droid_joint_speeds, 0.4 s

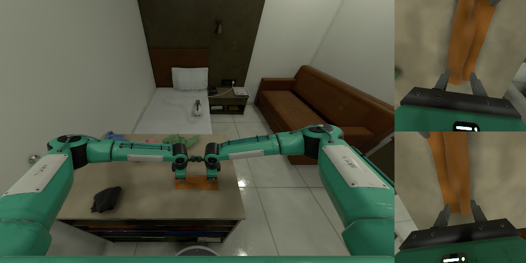R joints 79 25 -110 102 74 -68 -8, 505 -70 853, 0 0 -100, 100 0 0, 50. L joints 73 28 -103 103 70 -73 -11, 504 79 852, 0 0 -100, -100 0 0, 50. Torso joints 724. Base. Head 0 42. Camera 139 0 1521, 74 0 -67, 0 -100 0

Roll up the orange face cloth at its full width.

[0.04, -0.03, -0.01, -0.11, 0.08, 0.02, -0.09, 0.54, 0.02, -0.03, 0.03, -0.11, 0.05, 0.00, -0.09, 0.55, -0.004, 0.000, 0.000, 0.000, 0.00, 0.00]
